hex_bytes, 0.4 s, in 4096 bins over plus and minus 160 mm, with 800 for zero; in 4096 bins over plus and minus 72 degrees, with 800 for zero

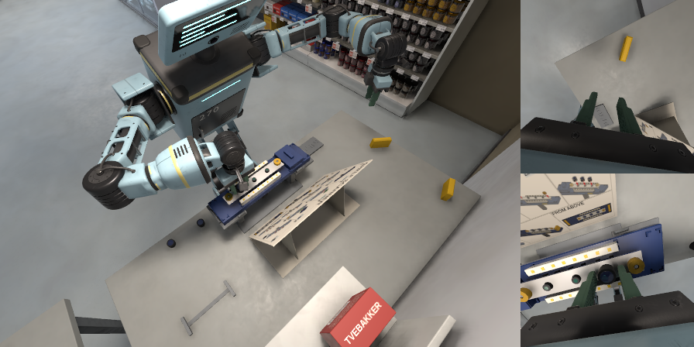R -118 692 415, 0 100 1, -81 1 -59, 38. L 391 640 764, 1 100 1, 4 1 -100, 36. Base. Camera 887, -6 83 56, 100 7 0

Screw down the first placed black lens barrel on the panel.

8008008007FC7FF5CFA69800800800800800800AD5800800800
